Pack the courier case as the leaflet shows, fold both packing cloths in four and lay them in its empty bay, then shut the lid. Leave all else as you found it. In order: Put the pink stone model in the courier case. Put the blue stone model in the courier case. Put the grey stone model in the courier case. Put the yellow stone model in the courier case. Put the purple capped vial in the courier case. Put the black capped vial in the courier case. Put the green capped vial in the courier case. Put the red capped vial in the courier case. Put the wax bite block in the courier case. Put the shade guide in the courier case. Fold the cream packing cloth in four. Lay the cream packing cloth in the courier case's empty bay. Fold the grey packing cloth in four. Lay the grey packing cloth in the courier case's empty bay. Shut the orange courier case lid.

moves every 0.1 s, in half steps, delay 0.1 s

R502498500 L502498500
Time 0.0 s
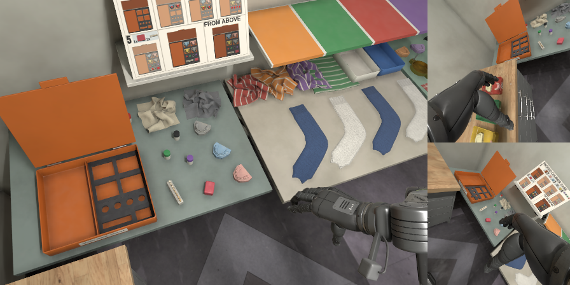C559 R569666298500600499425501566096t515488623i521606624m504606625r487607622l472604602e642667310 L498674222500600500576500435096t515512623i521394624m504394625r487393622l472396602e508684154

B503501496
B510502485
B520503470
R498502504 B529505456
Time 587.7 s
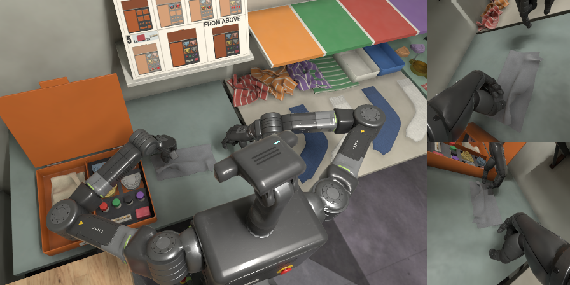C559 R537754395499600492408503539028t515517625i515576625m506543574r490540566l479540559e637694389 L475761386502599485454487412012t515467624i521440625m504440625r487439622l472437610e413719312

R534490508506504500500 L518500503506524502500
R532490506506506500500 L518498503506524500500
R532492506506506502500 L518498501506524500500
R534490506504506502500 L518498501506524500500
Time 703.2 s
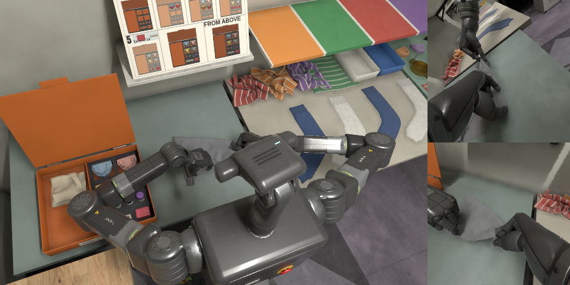C559 R541765397455586478457500590000t514542626i516553626m506545563r490543556l478542551e651711374 L507771378502600502411502454025t515481624i515425625m507456574r490460566l479461560e421728322

hold
Lt500496500i499505500
Lt500496500i499504500
Li500503500
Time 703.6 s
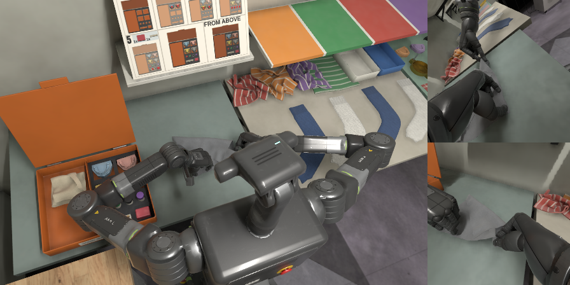C559 R541765397455586478457500590000t514542626i516553626m506545563r490543556l478542551e651711374 L507771378502600502411502454020t515479624i515430625m507456574r490460566l479461560e421727322

Lt500496500
hold
Lt501497500i501504499
Lt501493499i501509498m500500497r500500498l500499498
Lt501490498i501512497r500500497l501500497
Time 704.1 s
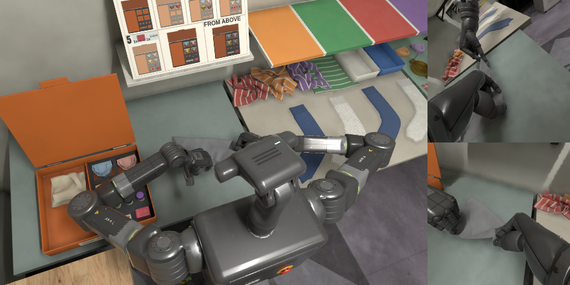C559 R541765397455586478457500590000t514542626i516553626m506545563r490543556l478542551e651711374 L507771378502600502411502454015t514475624i515433625m507456574r490460566l479461560e421728322

Li501510498m500500497
Lt501493498i501507498m500500497r500500497l501499497
Lt501496499m500500497r500500497l501500497
Lt501496500i500503500m500500497
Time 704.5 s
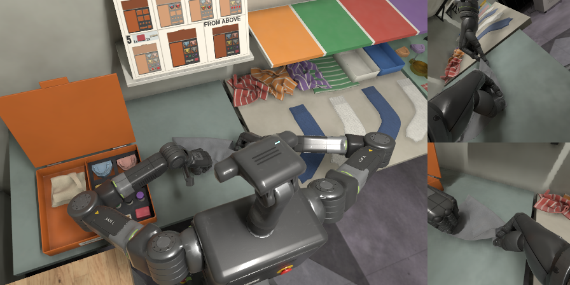C559 R541765397455586478457500590000t514542626i516553626m506545563r490543556l478542551e651711374 L507772378502600502411503454000t515466622i517445623m507456571r490460563l479461557e421728322

Li500502500m500500497r500500497l500500498
Lt500497500i500503500m500500497l500500498
Lt500496499i500504499m500500497r500499497l500500498
Li501505499m500500497l500499498
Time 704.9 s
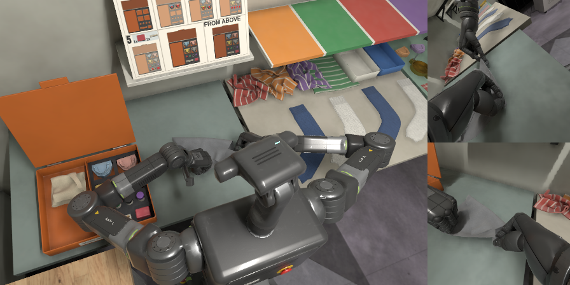C559 R541765397455586478457500590000t514542626i516553626m506545563r490543556l478542551e651711374 L507772378502600502411503454000t516463622i517447623m507456567r490460560l479460554e421728321

Lt501495499m500500497r500499498
Lm500499498
Li501505499r499499499l500499499
Lt500494498
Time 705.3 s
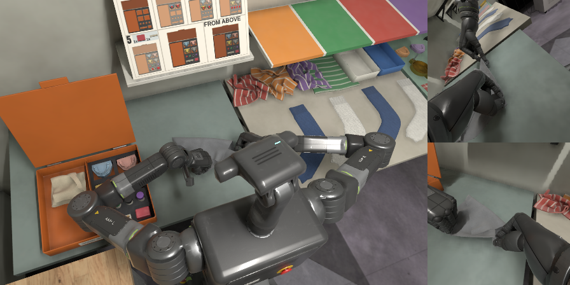C559 R541765397455586478457500590000t514542626i516553626m506545563r490543556l478542551e651711374 L507772378502600502411503454000t516463623i517448623m507456563r490459557l479459552e421728321

Li500506498l500499499
Lt500493498r500499499
Li501506498
Lr500499499
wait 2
L498500498i501507498
L498498500
L498496500t501492498
L498494500
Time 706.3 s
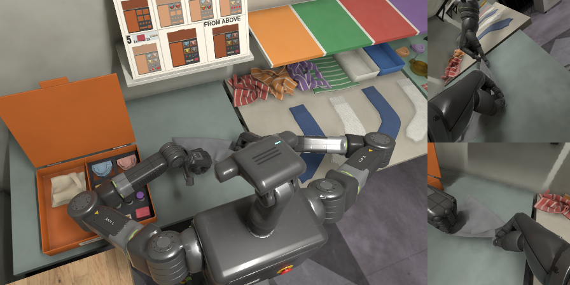C559 R541765397455586478457500590000t514542626i516553626m506545563r490543556l478542551e651711374 L507771378502600502411503454000t515464623i517449624m507455563r490457556l478458551e421728321

L498492498t501491498i501507497
L498490498
L498486498t501491497i501508497
L496482498
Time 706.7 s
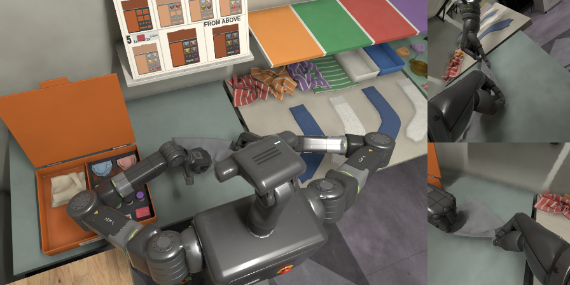C559 R541765397455586478457500590000t514542626i516553626m506545563r490543556l478542551e651711374 L506770378502600502411503454000t515463623i517448624m507455563r490457556l478458551e421727322

L496478498
L496478498
L494478498
L494480496
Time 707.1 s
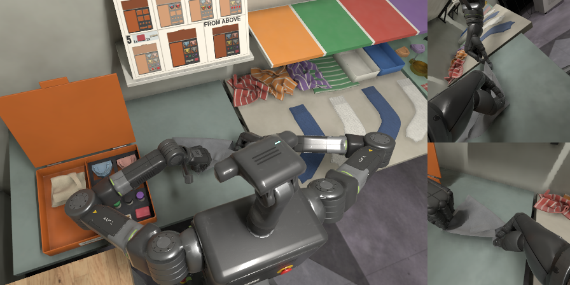C559 R541765397455586478457500590000t514542626i516553626m506545563r490543556l478542551e651711374 L506766378502600502411503454000t515463623i517448625m507455563r490457556l478458551e420725322

L496486496
hold
hold
L500498500
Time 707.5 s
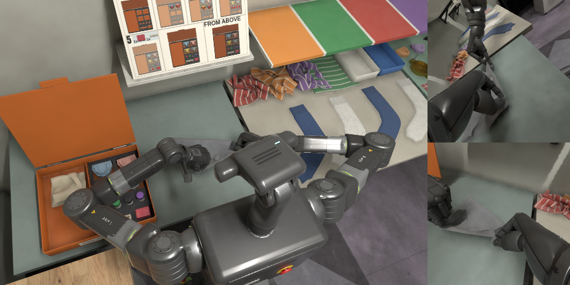C559 R541765397455586478457500590000t514542626i516553626m506545563r490543556l478542551e651711374 L505764378502600502411503454000t515463623i517448625m507455563r490457556l478458551e420724322

hold
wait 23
R494482502504500500500 L494486504504500500500
R490468503508498501500 L487472509506500502500
R488462505508496501500 L483464513508500503500
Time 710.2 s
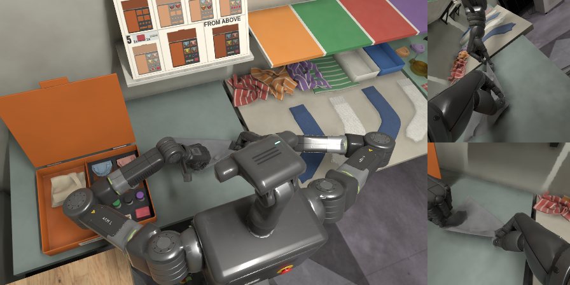C559 R541763398455587480457498590000t514542626i516553626m506545563r490543556l478542551e650711375 L504762378502600504411503454000t515463623i517448624m507455563r490457556l478458551e419724322

R487464507508498499500 L483466513508500503500
R487464507508498501500e493486512 L483466515506500502500
R488464505508498501500 L485466515506500502500
R488464505508496501500 L485466515508500503500
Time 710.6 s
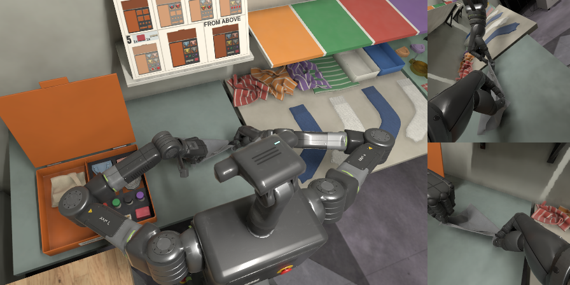C559 R538756400455588484455493589000t514542626i516553626m506545563r490543556l478542551e649709377 L501755382500600508411504454000t515463623i517448624m507455563r490457556l478458551e418720322

R488464505508496501500 L487466513508500503500
R488464505508498501500 L487464513508500503500
R485464507508498501500 L487464513508500503500
R485462511510498503500 L485462517508500503500
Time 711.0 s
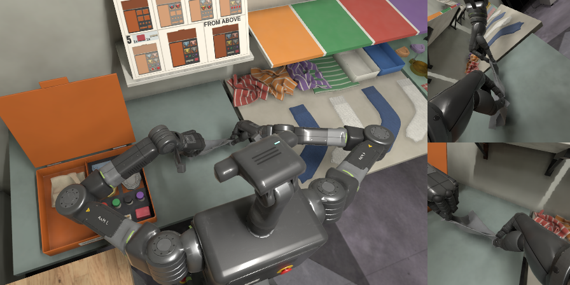C559 R536748401455588488453488587000t514542626i516553626m506545563r490543556l478542551e648707379 L498748385498599514411505454000t515463623i517448624m507455563r490457556l478458551e417716323

R485460515512498503500 L483462519510500505500
R485460517512498501500 L485460521510500505500
R485458517512500501500 L485462521510500503500
R487458517512500501500 L485462521510500503500
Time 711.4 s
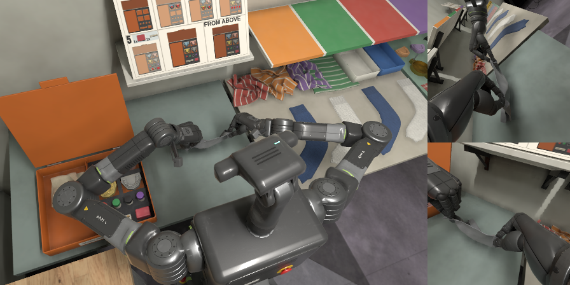C559 R532740405454589495452480585000t514542626i516553626m506545563r490543556l478542551e645705381 L495740390495598521411505455000t515463623i517448625m507455563r490457556l478458551e417713324

R485458517512500503500 L483462519512500505500
R485460517512498503500 L485460517512500505500
R485460517512498501500 L485460517512500503500
R485460517512500501500 L485460517510500503500
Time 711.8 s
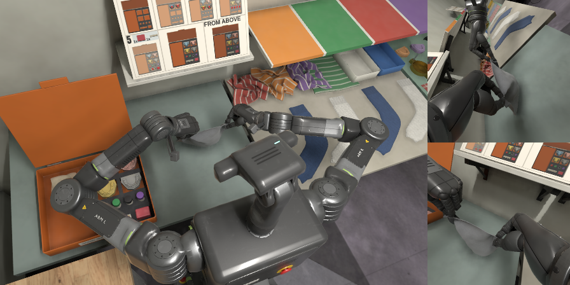C559 R529732410453588502452472583000t514542626i517553626m506545563r490543556l478542551e643704384 L491732395493596528411506455000t515463623i517448625m507455563r490457556l478458551e416709325

R483460515512500501500 L485460519510500505500
R485460515512500501500 L487462519510500505500e498476504
R487462515510500503500 L487466517510500503500
R491476509508500503500 L491476509508500503500
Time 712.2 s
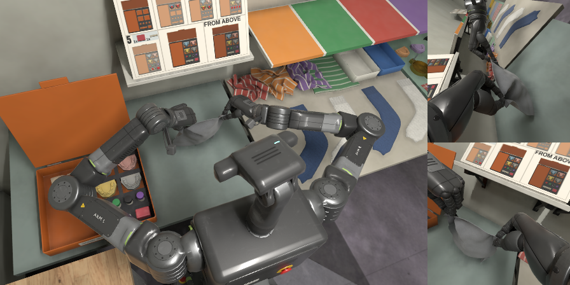C559 R526724414452587509452465580000t514542626i517553626m506545563r490543556l478542551e639702387 L488724400490593535411507456000t515463623i517448625m507455563r490457556l478458551e416705326

L498490502
R500496496
hold
hold
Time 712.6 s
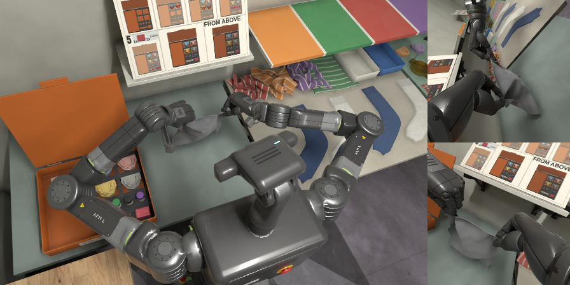C559 R525722415452587511452463580000t514542626i517553626m506545563r490543556l478542551e638702388 L487722401489592537410507456000t515463623i517448625m507455563r490457556l478458551e416704326

hold
hold
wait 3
R495488510504500500500 L495488508504500500500
R493476522508500503500 L491478517508500503500
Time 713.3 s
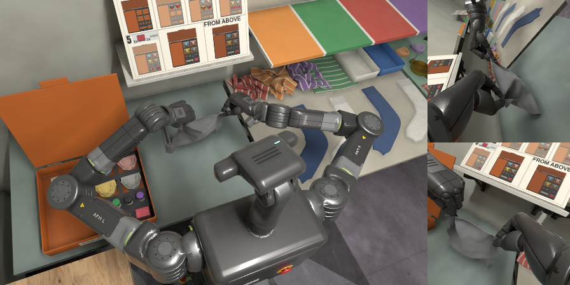C559 R525722415452587511452463580000t514541626i517553626m506545563r490543556l478542551e638702388 L487722401489592537410507456000t515463623i517448625m507455563r490457556l478458551e416704326

R490470523510498505500 L491472521510500503500
R489470521510500505500 L491472521510500503500
R489470521510500503500 L491470521510500505500
R489472521510500503500e487488509 L489472521510500505500
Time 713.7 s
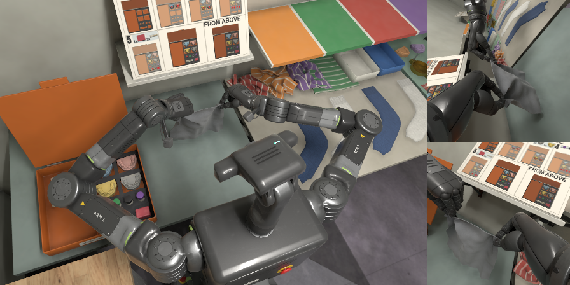C559 R523716420449585517453456577000t514541626i517553626m506545563r490543556l478542551e637701389 L485717406487589544410508457000t515463623i517448625m507455563r490457556l478458551e416702327

R488472523510500505500 L490472523510500503500
R488470523510500505500 L490470523512500503500
R488470523512500505500 L490468523512500505500
R489472519510500503500 L491470519510500505500
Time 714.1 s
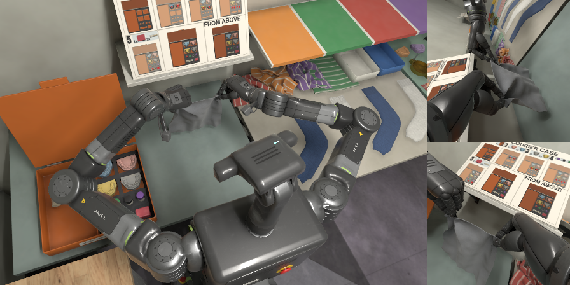C559 R520710426447582523454450573000t514541626i517552626m506545563r490543556l478542551e634699391 L483711412485585550410509457000t515463623i517448625m507455563r490457556l478458551e417700329

R493484512506500502500 L493480512
hold
hold
hold
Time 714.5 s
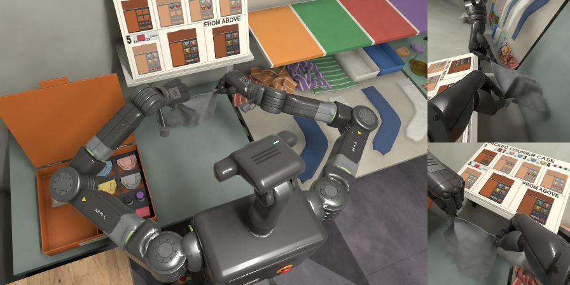C559 R519708429446580526455447571000t514541626i517552626m506545563r490543556l478542551e633699392 L481708415484583553410509458000t515463623i517448625m507455563r490457556l478458551e418699330

hold
hold
hold
hold
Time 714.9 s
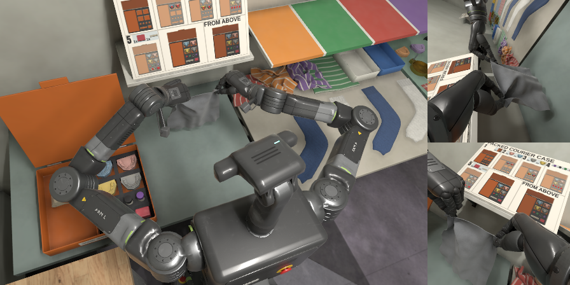C559 R519708429446580526455447571000t514541626i517552626m506545563r490543556l478542551e633699392 L482708415484583553410509458000t515463623i517448625m507455563r490457556l478458551e418699330

hold
hold
hold
hold
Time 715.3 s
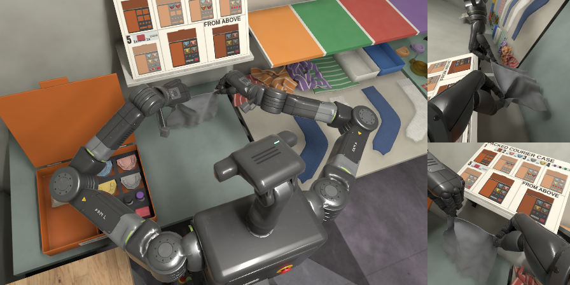C559 R519708429446580526455447571000t514541626i517552626m506545563r490543556l478542551e633699392 L481708414484583553410509458000t515463623i517448625m507455563r490457556l478458551e418699330

hold
hold
hold
hold
